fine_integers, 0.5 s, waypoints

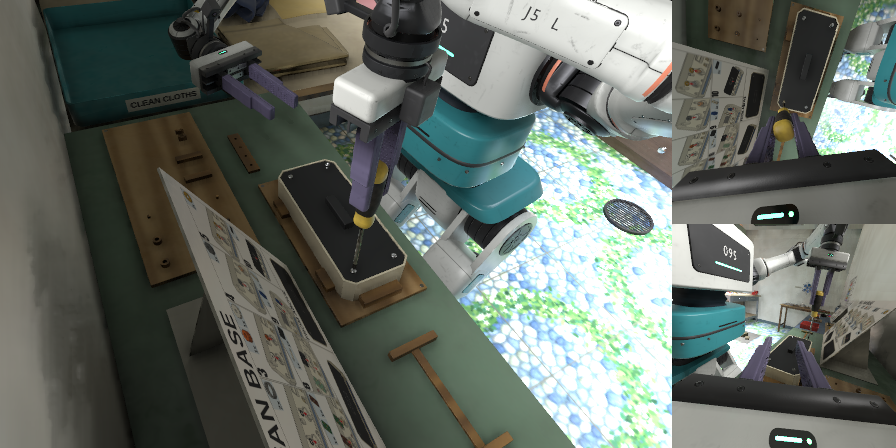R 352 -123 144, -25 97 -7, 97 25 0, 44. L 394 182 216, 0 0 -100, -96 -28 0, 29. Base. Camera 672 467 583, -42 -52 -74, -83 55 9
35239,-12322,14424,-10644,-13755,-9903,4425,39422,18236,21575,-25141,18785,26,2880,0,0,0

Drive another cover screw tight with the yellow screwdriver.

35258,-12334,14448,-10646,-13759,-9917,4379,39515,18288,21633,-30910,5948,120,35,-2,5,0
